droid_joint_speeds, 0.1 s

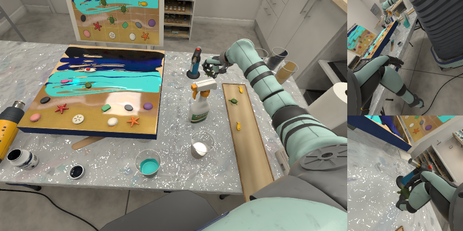R joints 30 46 -1 72 76 -76 4, 570 -445 87, 0 0 -100, 98 22 0, 9, tips 14 24 90, 15 54 92, 5 36 57. L joints -21 68 22 90 140 -99 -53, 270 518 101, -7 -3 -100, -41 91 0, 81, tips 13 16 100, 18 -95 101, 3 -95 102. Torso joints 255. Base. Head -25 50. Camera 118 -32 610, 49 -27 -83, -42 -91 5

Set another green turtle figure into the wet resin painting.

[0.03, 0.09, 0.01, 0.13, 0.09, -0.16, 0.17, 0.91, 0.000, 0.000, 0.000, 0.000, 0.000, 0.000, 0.000, 0.000, 0.000, 0.00, 0.00, 0.00, 0.00, 0.00, 0.00, 0.00, 0.00, 0.000, 0.000, 0.000, 0.000, 0.000, 0.000, 0.000, 0.000, 0.000, 0.000, 0.000, 0.000, 0.00, 0.00, 0.00]
